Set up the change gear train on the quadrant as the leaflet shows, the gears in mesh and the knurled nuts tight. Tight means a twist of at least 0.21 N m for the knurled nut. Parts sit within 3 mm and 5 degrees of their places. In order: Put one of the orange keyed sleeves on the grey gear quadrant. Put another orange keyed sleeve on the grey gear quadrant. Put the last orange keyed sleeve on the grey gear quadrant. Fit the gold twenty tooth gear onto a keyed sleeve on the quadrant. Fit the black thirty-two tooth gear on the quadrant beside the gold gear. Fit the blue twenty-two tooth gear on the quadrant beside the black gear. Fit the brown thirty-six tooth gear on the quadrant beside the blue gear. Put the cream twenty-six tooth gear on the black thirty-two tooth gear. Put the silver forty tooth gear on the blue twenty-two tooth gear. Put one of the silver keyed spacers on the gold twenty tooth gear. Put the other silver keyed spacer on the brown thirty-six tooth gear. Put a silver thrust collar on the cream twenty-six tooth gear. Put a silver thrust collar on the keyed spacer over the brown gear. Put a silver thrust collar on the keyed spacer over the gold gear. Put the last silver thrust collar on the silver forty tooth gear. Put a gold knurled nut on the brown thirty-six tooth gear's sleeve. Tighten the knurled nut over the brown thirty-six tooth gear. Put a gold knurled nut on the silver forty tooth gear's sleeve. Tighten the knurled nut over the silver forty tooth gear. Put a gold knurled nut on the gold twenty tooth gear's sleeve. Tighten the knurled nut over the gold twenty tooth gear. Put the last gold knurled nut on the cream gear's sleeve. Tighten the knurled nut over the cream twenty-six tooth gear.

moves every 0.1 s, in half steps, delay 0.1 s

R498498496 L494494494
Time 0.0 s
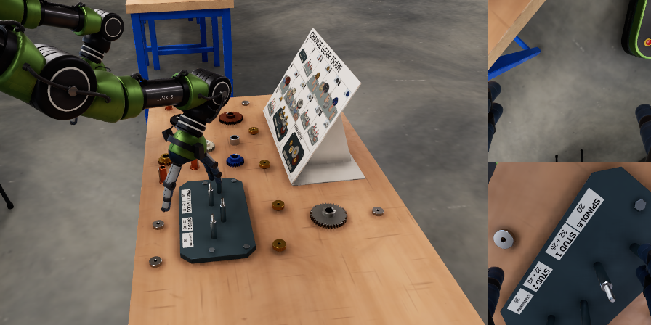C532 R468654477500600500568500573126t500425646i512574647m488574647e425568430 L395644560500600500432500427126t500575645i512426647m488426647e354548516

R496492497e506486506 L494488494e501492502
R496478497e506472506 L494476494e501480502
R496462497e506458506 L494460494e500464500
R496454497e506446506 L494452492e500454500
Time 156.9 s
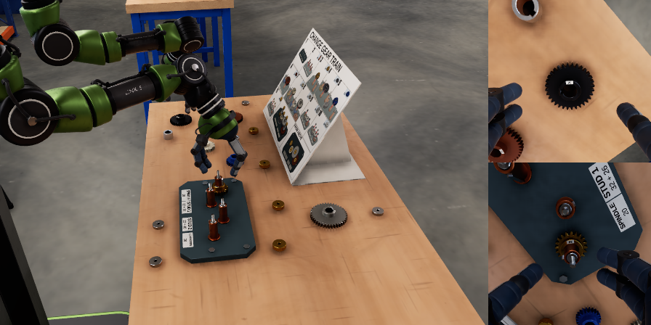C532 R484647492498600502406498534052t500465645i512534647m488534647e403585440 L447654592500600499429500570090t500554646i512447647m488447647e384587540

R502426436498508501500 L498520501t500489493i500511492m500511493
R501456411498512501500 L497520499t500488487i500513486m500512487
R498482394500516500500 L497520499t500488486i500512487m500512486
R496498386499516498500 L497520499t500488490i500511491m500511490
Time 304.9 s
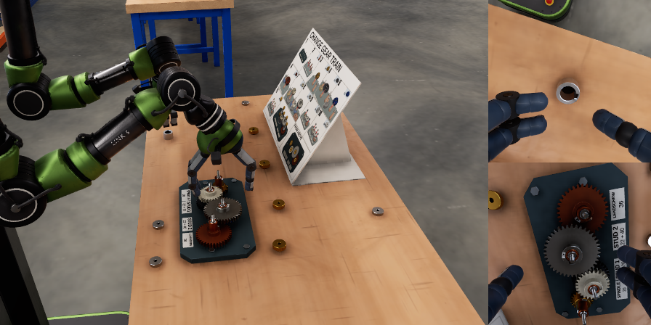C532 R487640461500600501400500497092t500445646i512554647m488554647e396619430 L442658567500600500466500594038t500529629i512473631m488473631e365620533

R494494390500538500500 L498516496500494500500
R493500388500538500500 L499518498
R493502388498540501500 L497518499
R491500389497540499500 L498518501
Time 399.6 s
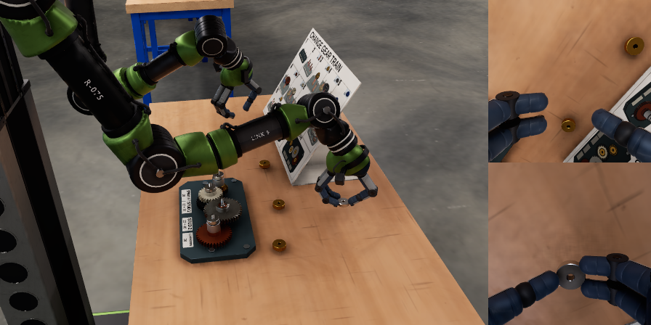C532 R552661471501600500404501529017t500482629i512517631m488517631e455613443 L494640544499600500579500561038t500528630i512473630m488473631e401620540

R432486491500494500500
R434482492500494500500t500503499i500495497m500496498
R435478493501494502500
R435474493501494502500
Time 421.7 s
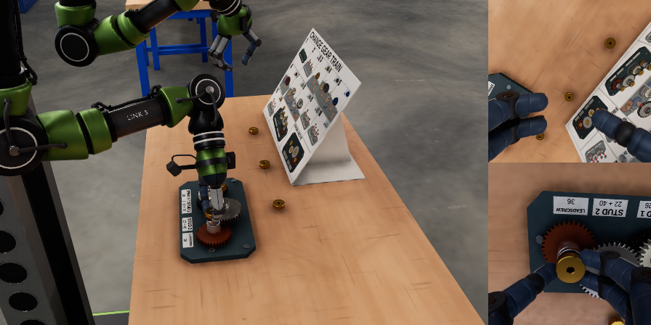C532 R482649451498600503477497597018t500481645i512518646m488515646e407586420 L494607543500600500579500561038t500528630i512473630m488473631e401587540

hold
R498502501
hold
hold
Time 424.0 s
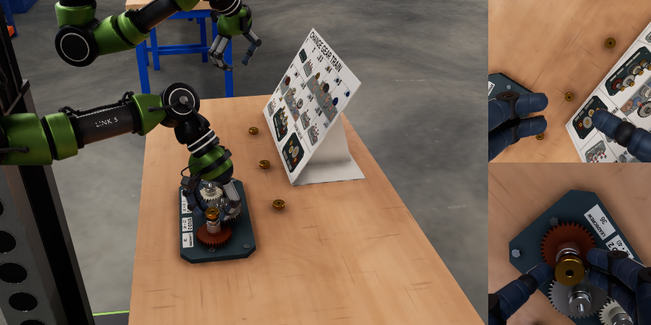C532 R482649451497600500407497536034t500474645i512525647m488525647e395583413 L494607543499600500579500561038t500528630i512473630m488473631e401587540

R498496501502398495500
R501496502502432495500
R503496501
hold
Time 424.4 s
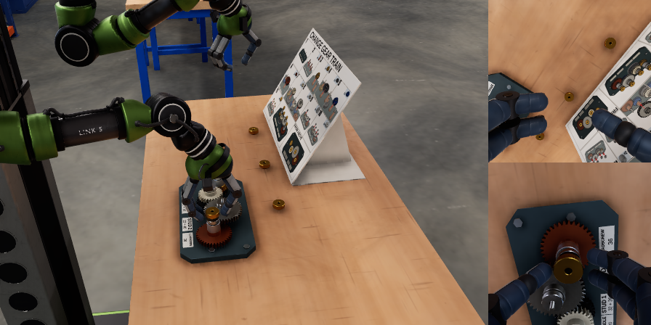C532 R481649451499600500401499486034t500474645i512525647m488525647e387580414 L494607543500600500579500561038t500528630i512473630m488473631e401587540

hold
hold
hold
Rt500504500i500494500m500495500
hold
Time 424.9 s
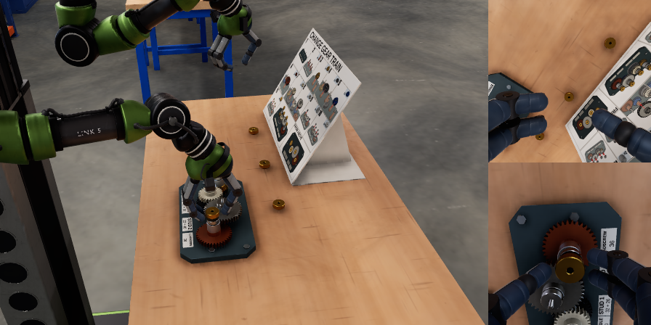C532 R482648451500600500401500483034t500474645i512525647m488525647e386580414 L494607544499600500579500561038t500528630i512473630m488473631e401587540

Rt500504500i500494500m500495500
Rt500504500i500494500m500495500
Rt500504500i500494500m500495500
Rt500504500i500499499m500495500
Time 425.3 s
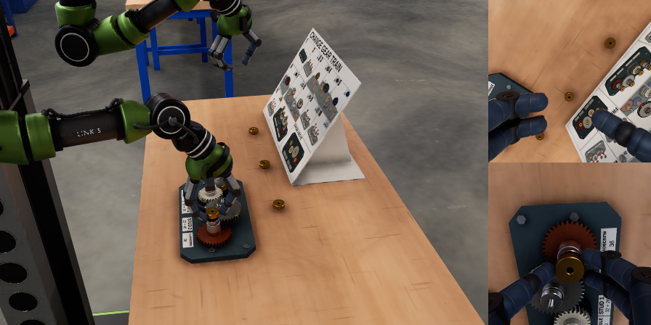C532 R482648451500600500401500483024t500478645i512519647m488520647e386580414 L494607544500600500579500561038t500528630i512473630m488473631e401587540

Rt500499500m500495500
Rt500501500i500496499m500499500
Rt500506498i500492498m500496498
Rt500511496i500490497m500494497
Rm500493497
Rm500494498
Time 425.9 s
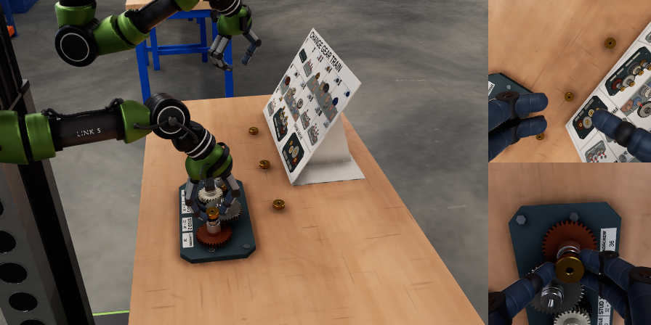C532 R482649451500600500401500483020t500480645i512517647m488516646e386580414 L494607544500600500579500561038t500528630i512473630m488473631e401587540

Rt500509497
R497498499502510499500
R497498499500540500500
R497500499500570500500
R497500499499590498500t500510497
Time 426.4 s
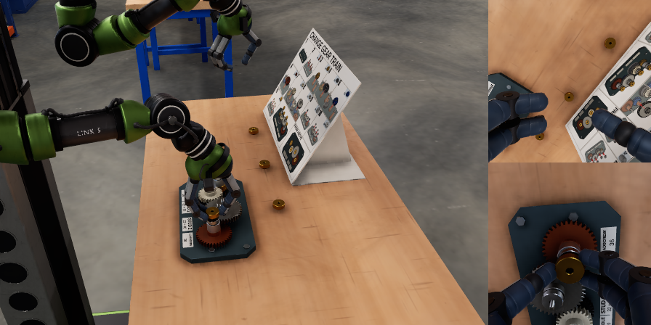C532 R482649451500600500401500489019t500480645i512517647m488515646e387580413 L494607544500600500579500561038t500528630i512473630m488473631e401587540

R497500499499600498500t500511496i500490497m500493497
R497500499499604498500t500513496
R497500499499606498500t500514495i500489497m500493497
R498500501499604498500
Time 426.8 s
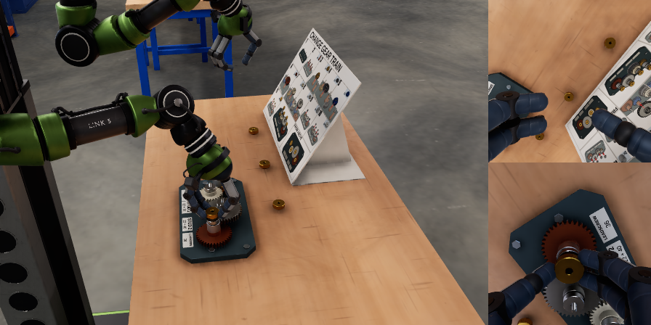C532 R482649451500600501408500538019t500480645i512516646m488514646e393582411 L494607543499600500579500561038t500528630i512473630m488473631e401587540

R498500501497604499500
R498500501498604501500
R498500501498604501500
R497500499498604501500
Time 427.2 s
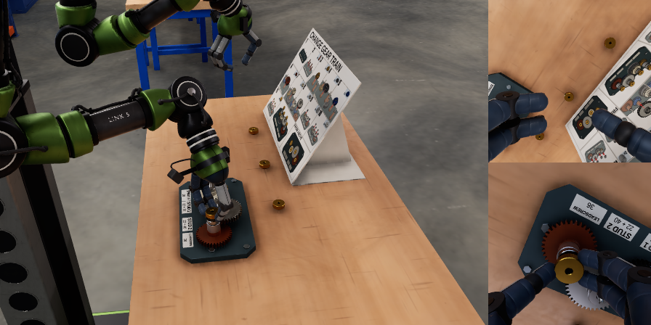C532 R482649451501600500442500582018t500480645i512516647m488514646e402585415 L494607543499600500579500561038t500528630i512473630m488473631e401587540

R497500499498592501500
R497500499499564503500
hold
hold
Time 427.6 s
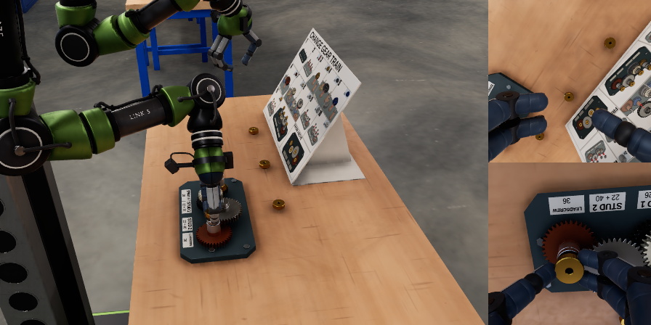C532 R482649451501600499489501599018t500480645i512516647m488514646e408586421 L494608544499600500579500561038t500528630i512473630m488473631e401587540

R496500502500504500500
hold
hold
hold
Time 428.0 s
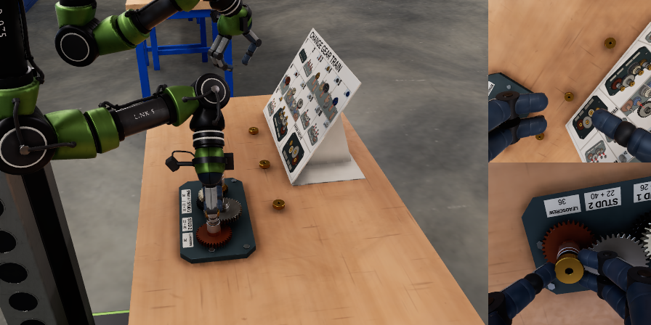C532 R482649451500600499495501600018t500480645i512516647m488514646e409587422 L494607543499600500579500561038t500528630i512473630m488473631e401587540

Rt500508498i500494498m500496499
Rt500501500i500499500m500499500
Rt500499500i500501500m500501500
Rt500498500i500503500m500503500
Rt500497500i500504500m500504500
Rt500496500i500507500m500507500
R497500499t500495500m500507501
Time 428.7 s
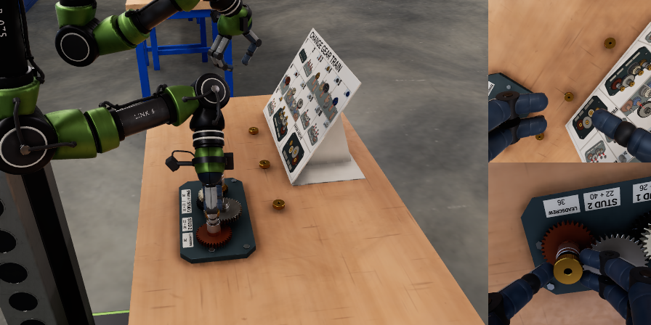C532 R482649451500600499495501600024t500476646i512519647m488517646e409587422 L494608544499600500579500561038t500528630i512473630m488473631e401587540

Rt500498500
Rt500501500
Rm500502500
R497498499500486500500
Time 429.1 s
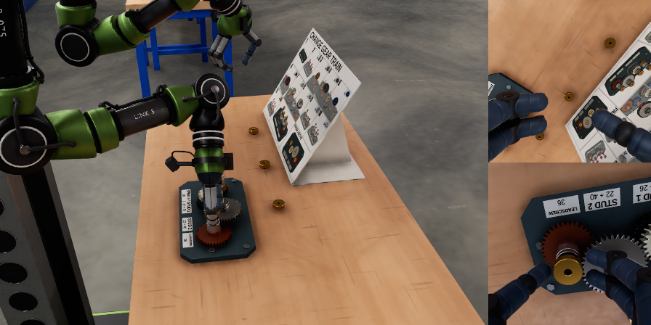C532 R482649451500600499495501600033t500474646i512524647m488523647e409587422 L494607544499600500579500561038t500528630i512473630m488473631e401587540

R497498499500452500500
R497498499500416500500
R497498499500392500500
R497498499500382500500
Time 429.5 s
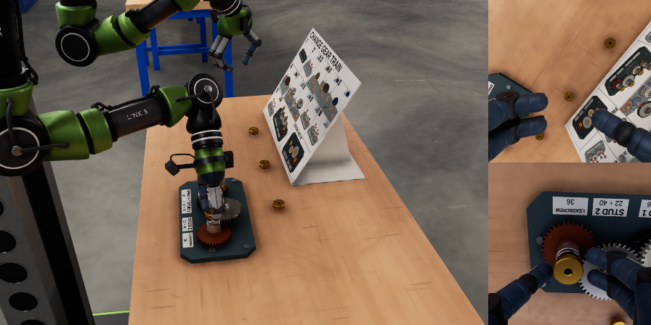C532 R482649451500600500468500595033t500475646i512525647m488524647e407586420 L494608544499600500579500561038t500528630i512473630m488473631e401587540

R497498499501378497500
R498498501501376497500
R498498501501376497500
R498498501501378497500
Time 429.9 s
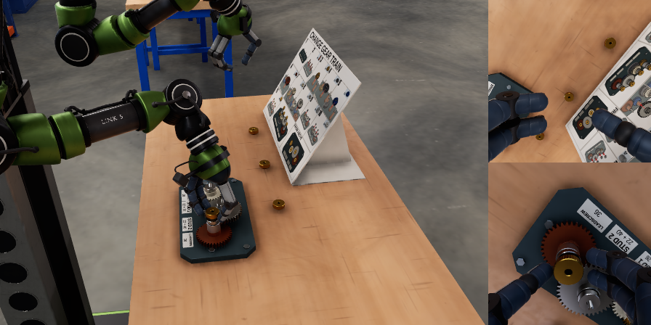C532 R482649451499600500416499555033t500475646i512525647m488525647e398583413 L494607543499600500579500561038t500528630i512473630m488473631e401587540

R497498499501380497500
R499496498503392496500
R502496499503424496500
hold
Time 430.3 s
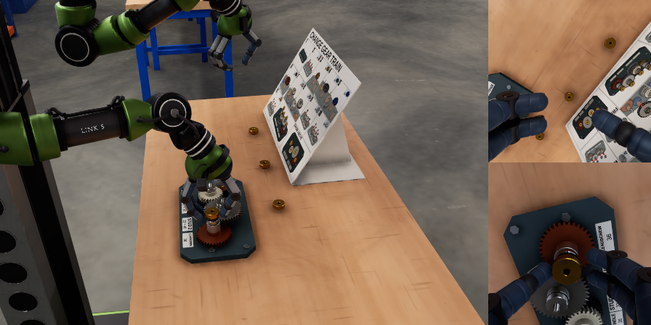C532 R481649451499600500400499495033t500475646i512525647m488525647e388580412 L494607543499600500579500561038t500528630i512473630m488473631e401587540

hold
hold
hold
hold
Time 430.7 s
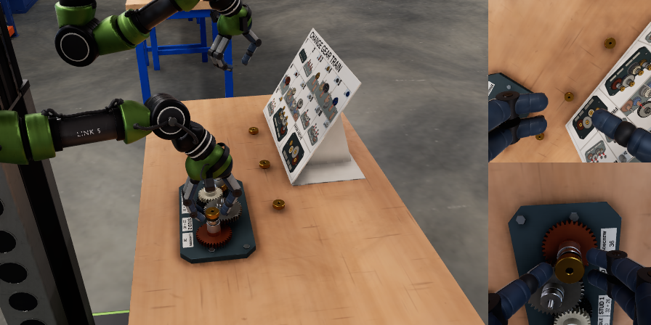C532 R482649451500600500401500483033t500475646i512525647m488525647e386580414 L494607544500600500579500561038t500528630i512473630m488473631e401587540

Rt500505500i500494500m500495500
hold
Rt500505500i500494500m500495500
Rt500505500i500494500m500495500
Rt500500499i500494500m500495500
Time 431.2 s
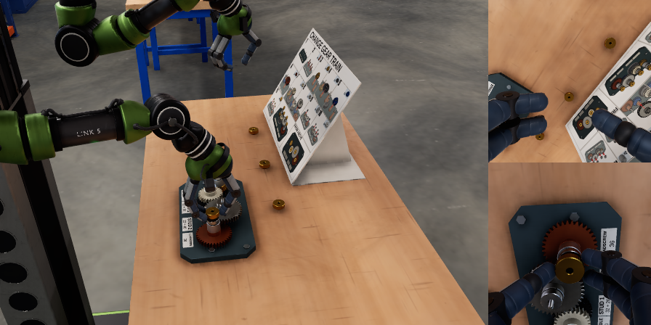C532 R482649451500600500401500483024t500478646i512519647m488520647e386580414 L494607544500600500579500561038t500528630i512473630m488473631e401587540

Ri500499499m500495500
R497500499500506500500t500499500m500495500
R498498501500534500500t500506499i500495498m500498499
R498498501500564500500t500511497i500491498m500496498
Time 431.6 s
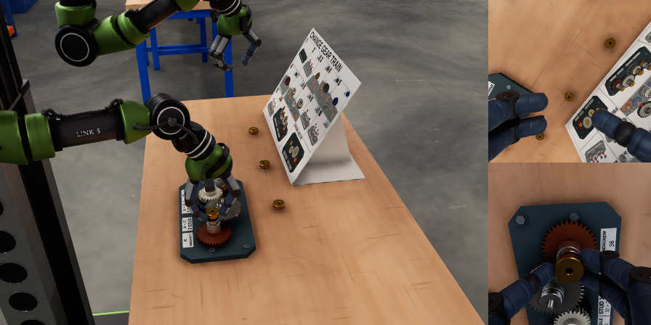C532 R481649451500600500401500484022t500478645i512518647m488516647e386580414 L494607544500600500579500561038t500528630i512473630m488473631e401587540

R498500501499588498500t500512497i500491498m500495498
R499500498499600498500t500512496m500495498
R499500498499604498500t500513495i500491497m500495498
R497500499499606498500t500514495i500490497m500494498
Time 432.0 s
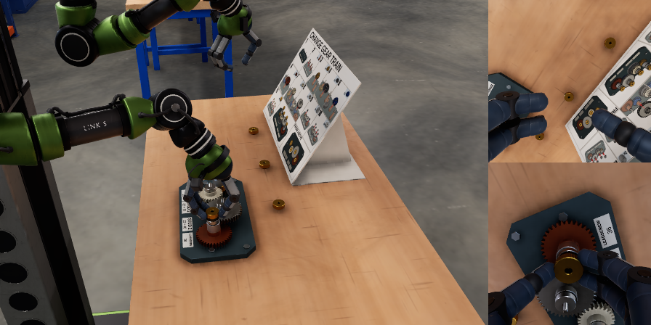C532 R482649451500600500403500522019t500479646i512516647m488515646e391581411 L494607543499600500579500561038t500528630i512473630m488473631e401587540

R497500499497606499500t500512496i500491497m500495498
R497500499497606499500t500513496i500490497m500494498
R497500499498604501500t500514495
R496500500498604501500
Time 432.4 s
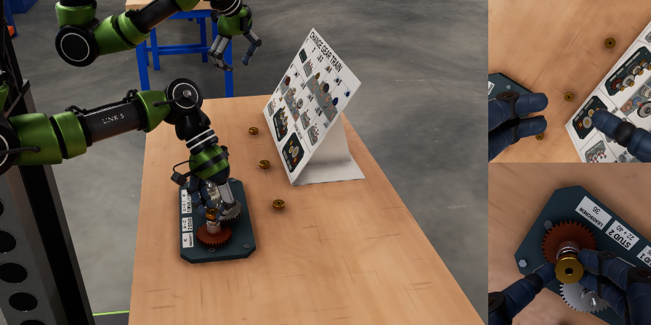C532 R482649451500600500430500572019t500480645i512516647m488515646e399584414 L494607544499600500579500561038t500528630i512473630m488473631e401587540

R496500500498604501500
R496500500498598501500
R496500500498570501500
hold
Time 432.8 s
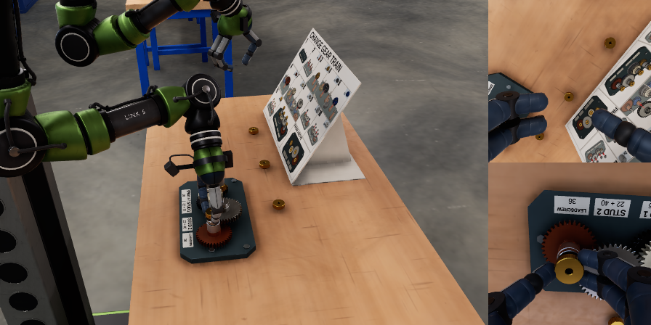C532 R482649451501600500480500598018t500480645i512516647m488515646e407586420 L494608543499600500579500561038t500528630i512473630m488473631e401587540

hold
R496500502501506502500
hold
hold
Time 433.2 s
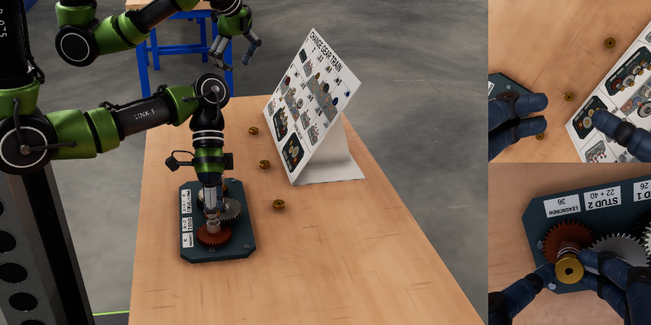C532 R482649451501600499497501600018t500480645i512516647m488515646e409587421 L494607543499600500579500561038t500528630i512473630m488473631e401587540

Rt500510497i500493498m500495499
Rt500503499i500498499m500499499
Rt500499500i500501500m500501500
Rt500498500i500502500m500502500
Rt500497500i500504500m500504500
R496500500t500496500i500506500m500506500
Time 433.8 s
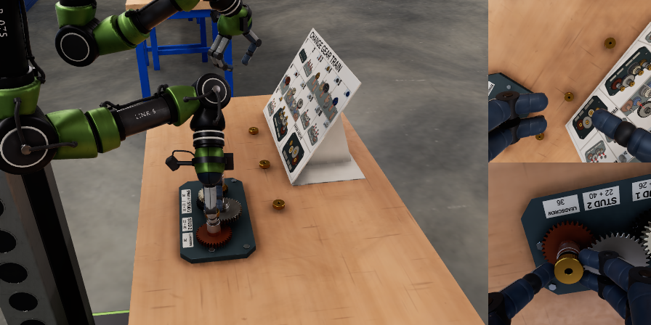C532 R482649451500600499497501600022t500478645i512518647m488516646e410587422 L494607544499600500579500561038t500528630i512473630m488473631e401587540

Rt500495500i500506500m500508500
Rt500497500
Rt500501500
Rt500502500
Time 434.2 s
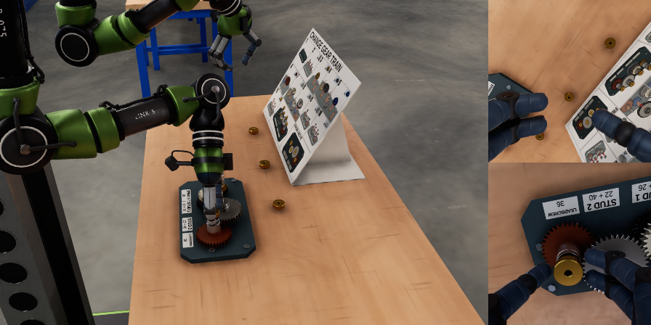C532 R482649451500600499497501600033t500473646i512524647m488523646e409587422 L494607544499600500579500561038t500528630i512473630m488473631e401587540

R498500501500490500500
R498498501500458500500
R497498499500422500500
R497498499500394500500
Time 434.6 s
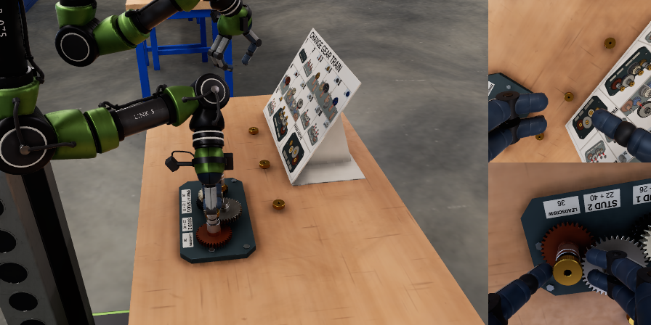C532 R482649451500600500491500600033t500475646i512524647m488525646e409587421 L494608544499600500579500561038t500528630i512473630m488473631e401587540

R497498499501382497500
R499498498501376497500
R499498498501376497500
R499498498501374497500
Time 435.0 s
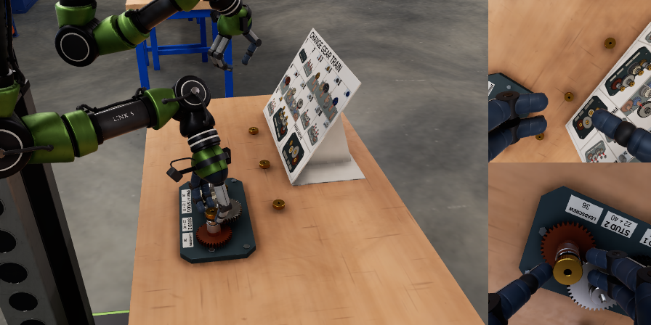C532 R482649451499600500436500577033t500475646i512524647m488525646e401584415 L494607544499600500579500561038t500528630i512473630m488473631e401587540

R498496501501376497500
R498496501501380497500
R497498499501388497500
R502496499503416496500
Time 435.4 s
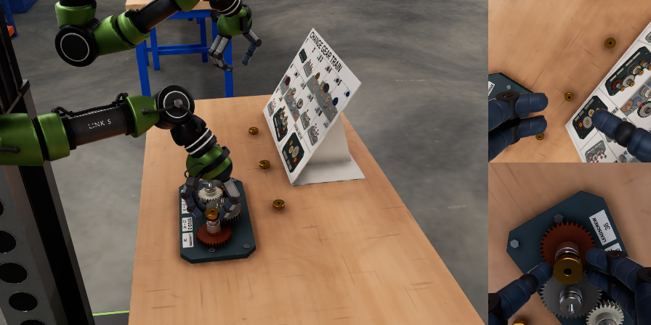C532 R481649451499600500402499520033t500475646i512524647m488525646e391581412 L494607543499600500579500561038t500528630i512473630m488473631e401587540

hold
R502498499503478496500
hold
hold
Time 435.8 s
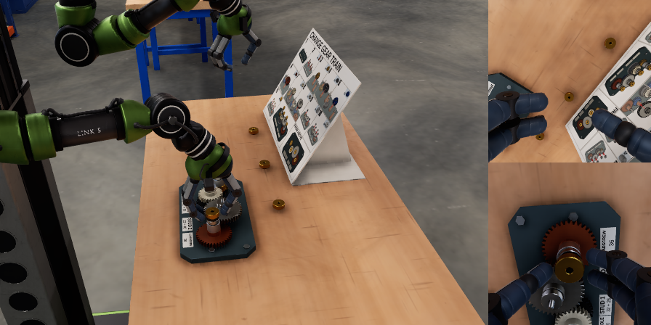C532 R482648451500600500401500484033t500475646i512524647m488525646e386580414 L494607544500600500579500561038t500528630i512473630m488473631e401587540

hold
hold
Rt500503500i500496500m500499501
Rt500505500i500494500m500496501
Rt500505500m500496500
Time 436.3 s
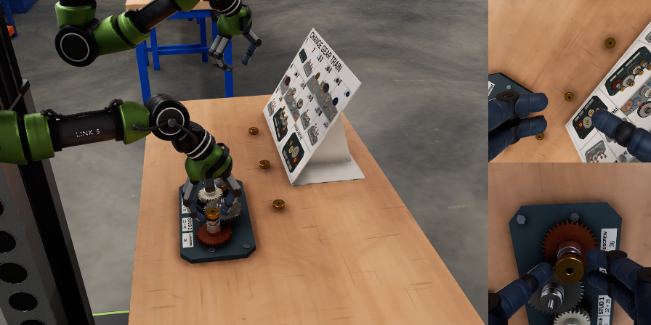C532 R482649451500600501402500483032t500475646i512524647m488525646e386580414 L494607544500600500579500561038t500528630i512473630m488473631e401587540

Rt500505500i500494500m500494500
Rt500500499i500494500m500494500
Rt500499500i500499500m500495500
R498498501500502500500i500499499m500494500
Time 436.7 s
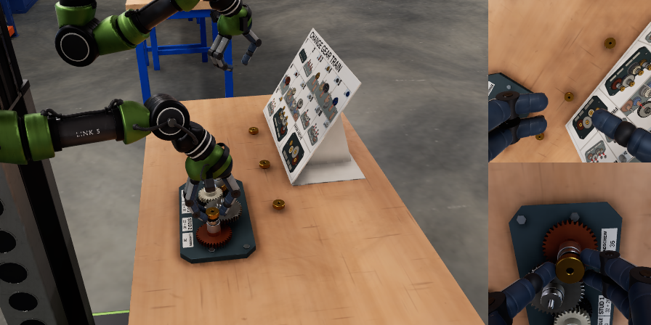C532 R482649451500600501402500483023t500479646i512518648m488519647e386580414 L494607544499600500579500561038t500528630i512473630m488473631e401587540

R498500501500526500500m500494500
R500500500500556500500t500502499i500497499m500499499
R500500500500582500500t500507498i500493498m500496498
R502498499499596498500t500512496i500490497m500493497
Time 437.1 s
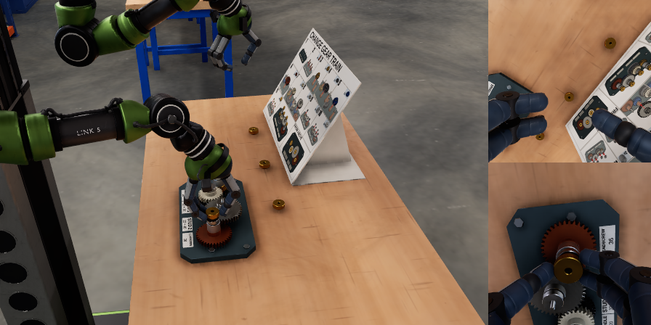C532 R481649451500600501400500494022t500477646i512518647m488515647e387580413 L494607544500600500579500561038t500528630i512473630m488473631e401587540

R500498500497602499500t500513496m500492497
R500498500497606499500t500510497i500493498m500495498
R500498500499606498500t500509497
R500498500499606498500
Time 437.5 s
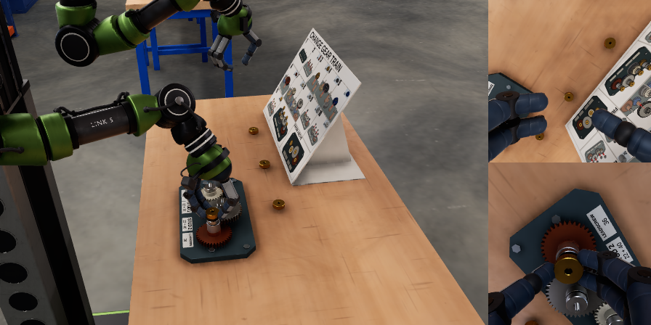C532 R482649451500600500411500545019t500479645i512516647m488514646e394582412 L494608544499600500579500561038t500528630i512473630m488473631e401587540

R498498501499604498500
R498500501498604501500
R497500499498604501500i500492497
R497500499498602501500t500511496i500491497m500494498
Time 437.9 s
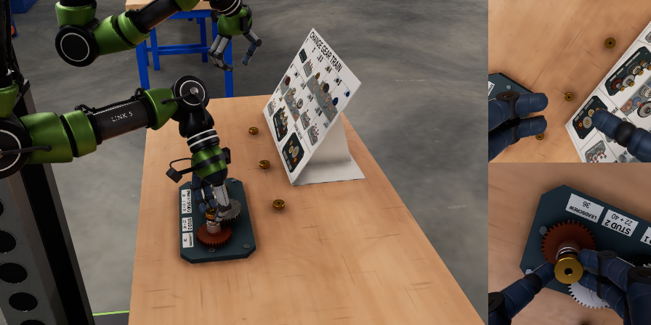C532 R482649451501600500450500586019t500479645i512516647m488514646e403585416 L494607543499600500579500561038t500528630i512473630m488473631e401587540

R497498499498580501500t500512496i500490497m500493498
R497498499t500511496i500492497m500494498
Rt500510497
hold
